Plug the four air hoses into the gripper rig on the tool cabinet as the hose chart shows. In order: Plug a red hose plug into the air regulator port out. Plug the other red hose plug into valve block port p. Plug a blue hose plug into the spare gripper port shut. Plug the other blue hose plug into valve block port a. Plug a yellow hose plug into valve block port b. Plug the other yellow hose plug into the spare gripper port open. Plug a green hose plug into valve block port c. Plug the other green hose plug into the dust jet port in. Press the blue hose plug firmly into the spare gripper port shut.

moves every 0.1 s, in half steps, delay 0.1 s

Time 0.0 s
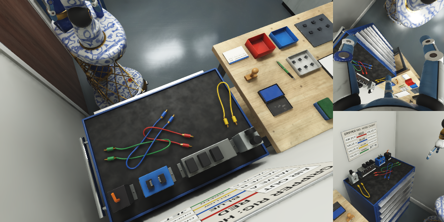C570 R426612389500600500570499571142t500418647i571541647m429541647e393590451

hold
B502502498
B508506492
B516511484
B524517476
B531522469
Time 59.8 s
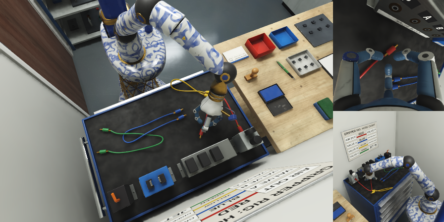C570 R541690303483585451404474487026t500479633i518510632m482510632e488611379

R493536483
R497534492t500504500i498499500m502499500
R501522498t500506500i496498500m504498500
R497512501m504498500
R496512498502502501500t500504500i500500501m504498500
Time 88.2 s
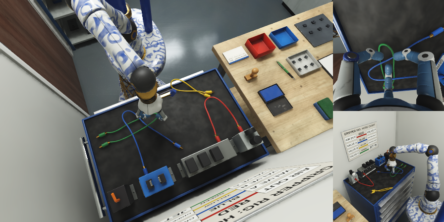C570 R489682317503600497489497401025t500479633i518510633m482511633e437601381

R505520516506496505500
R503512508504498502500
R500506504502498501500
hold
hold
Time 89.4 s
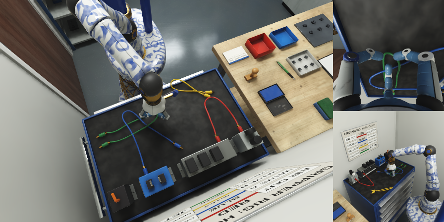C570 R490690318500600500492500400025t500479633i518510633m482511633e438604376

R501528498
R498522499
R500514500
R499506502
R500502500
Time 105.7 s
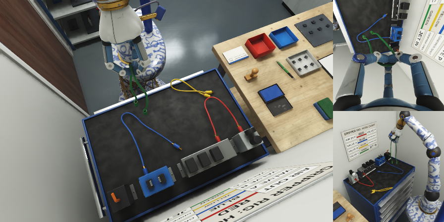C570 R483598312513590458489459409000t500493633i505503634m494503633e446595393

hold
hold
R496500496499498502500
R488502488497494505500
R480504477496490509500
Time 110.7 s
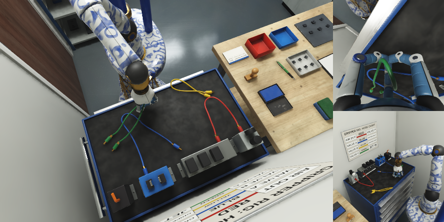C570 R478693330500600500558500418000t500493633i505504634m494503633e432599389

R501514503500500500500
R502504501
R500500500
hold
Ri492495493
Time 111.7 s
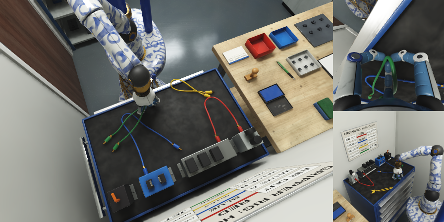C570 R479696331500600500558500418032t500476636i520512636m479512636e432599388

Rt500488502
Rt500490501
Rt500490501
Rt500490501
hold
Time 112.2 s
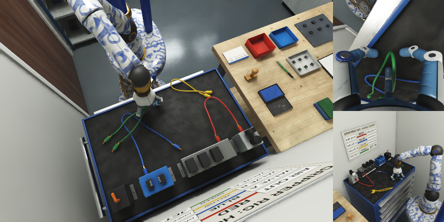C570 R479696330499600500558500419054t500466635i530518637m469518637e432599388

hold
Rt500494501
hold
R498500504t500496501
Rt500496502
R499500502t500497502
R499498502
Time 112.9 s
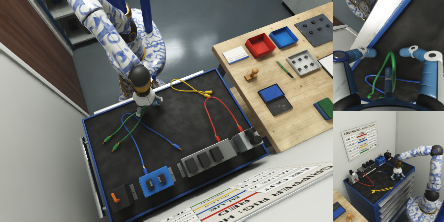C570 R479696331500600500558500418056t500464634i531518637m469518637e432599388

R499496502t500498503
hold
R500496500t500499502
R500494500t500500501
R500490500
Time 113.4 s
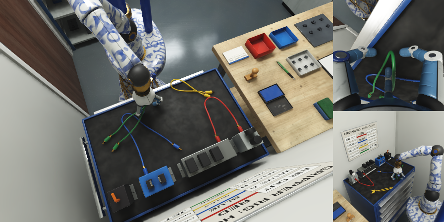C570 R479695331500600500558500418056t500463636i531518637m469518637e432599389

R500484500t500501500
R500478500e495498506
R500470500e496496509
R500464500
R500460500
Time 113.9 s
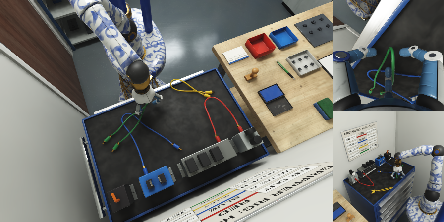C570 R479690331500600500558500418056t500463637i531518637m469518637e431598391

R500464500
R500478500
hold
hold
hold
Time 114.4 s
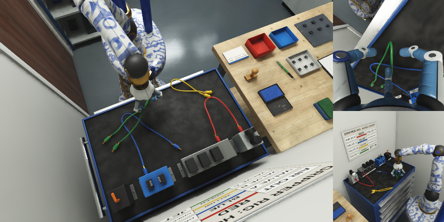C570 R479682331500600500558500419056t500463637i531518637m469518637e433596394

R503478490501502498500t500506496i496497495m505497495
R509458478502504496500t500512496i491495495m510494495
R526462453500518487500i490494496m510494496
R542476425500532473500t500507499i494497499m509495499
R553492408497542465500i496497500m505497500e482536433
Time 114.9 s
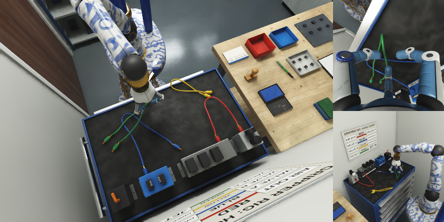C570 R484675321510599500546495412033t500475633i521512632m479512633e432600387

R560504398493550461500t500502500i497498500e484538438
R564516398487550458500t500503500
R562528403484548461500t500505498i498499498m503499498
R554542419485540468500t500502500i499500500m501500500
R546554438487528478500t500500499i498499499m502499499
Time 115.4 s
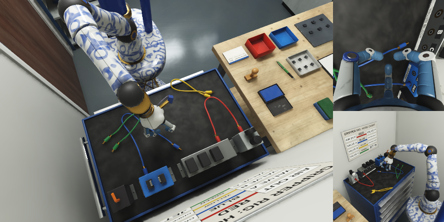C570 R501681294539590481501479402025t500480632i518510632m483510632e431609372

R534548459489518486500t500499501i500500501m499500501
R523538476493510492500
R511524487496506496500
R506514492
R504506497
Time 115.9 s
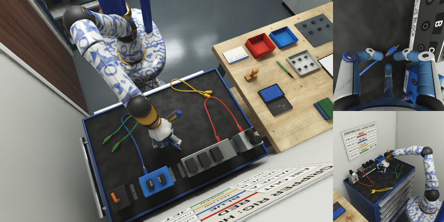C570 R507689287543586473490475404026t500479633i518510632m482510633e433612367

R503502499498500499500
R500500500
hold
hold
hold
R506510492
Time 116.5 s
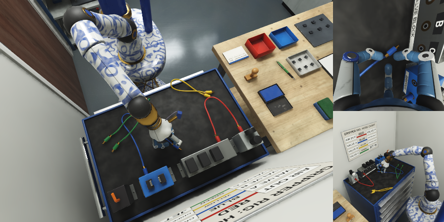C570 R507690287543586472489474404026t500479633i518510632m482510633e433612367

R514522485
R513530487
R505530494t500503500i498499500m503499500
R500520500t500505500i496498500m505497500
R498512499
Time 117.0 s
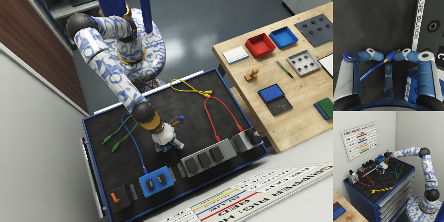C570 R510695285544586473490475404022t500482632i517510633m484510633e435615363

Rt500504500i500500501m504497500
R499512497t500504500i501500500m505497499
R498514499t500504500
Rt500504501m502499500
Rt500504501i500501501m499500500
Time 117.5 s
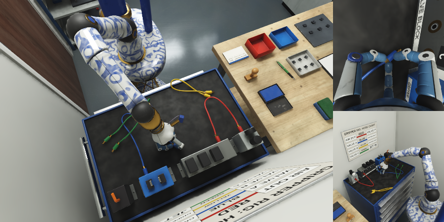C570 R510696285544586473489475404015t500487632i518510632m489507633e435615363

Rt500499500i499500500m502498499
R500512496t500502498i495497498m505496496
Rm506496497
hold
R499510497
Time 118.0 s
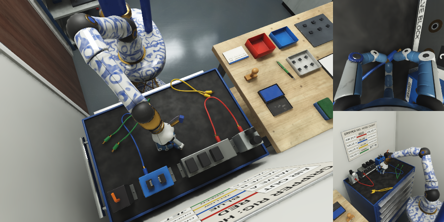C570 R510696285544586472489475404013t500488632i517510631m490507633e435615363

R499504497
R499498497
R499490497
R501482498t500503498i497499500m505496496e495498502
R500480500t500504498i497499500m506495496
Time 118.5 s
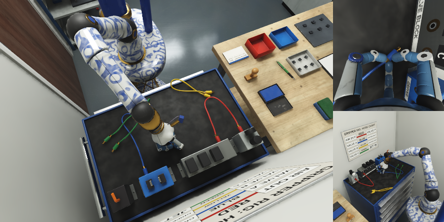C570 R510694285543586472489474404011t500487632i514508630m491507633e435615363

R500482500t500505497i497498499m506495495
R500488500i497498499m507495495
R500494500
hold
hold
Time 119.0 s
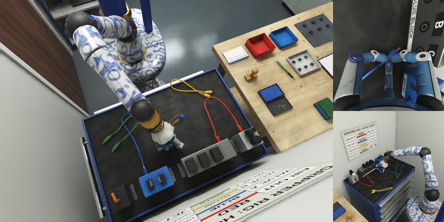C570 R510691285543586472489474404009t500488633i512507629m491507633e434614364

hold
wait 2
R500484513
R505466527
R513454540498510499500
R526454546499522497500
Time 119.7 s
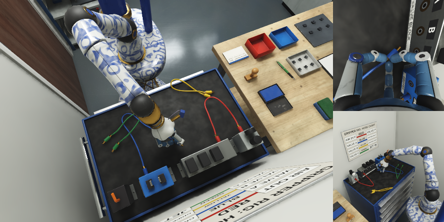C570 R511685290543585470487474404008t500488632i512506629m492506633e436609370

R547466546497536496500
R561486539496546496500t500506496i497499499m508494493
R572500531496552496500t500507496i496498499m509493493
R572506522494550495500i496498498
R569514505493542496500t500507496
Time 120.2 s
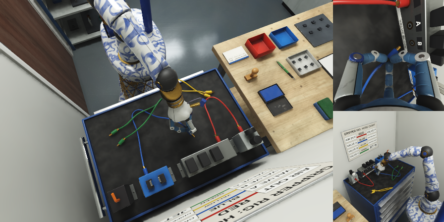C570 R526682299530583453449472419006t500489632i510506628m492507633e457598384

R563518489494534499500t500507496i497498499m510492492
R549516478496520500500t500507496
R533510474
R518506478
R510502485500500500500t500506497i500501502m507491493e502512483
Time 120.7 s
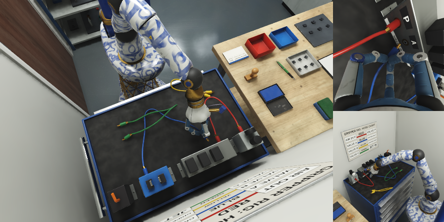C570 R538685294523581446436471429003t500490632i508504627m494509633e469602380

R504500491t500505497m506491494e497508487
hold
R501500498
hold
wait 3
R495502497
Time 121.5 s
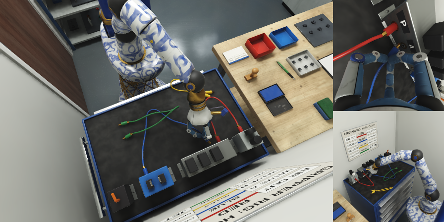C570 R539686292523581446436471429003t500490632i508504627m494509634e469604378

R490504493
R487504491
R488504492
R492502494
hold
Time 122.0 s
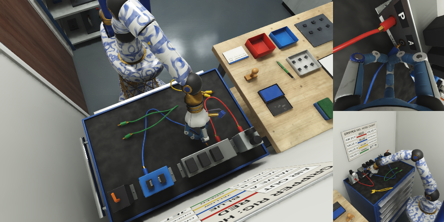C570 R536687291523581446436471429003t500490633i508504627m494509634e468604377

R498500499
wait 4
R501498498
hold
R502500496
R504500493
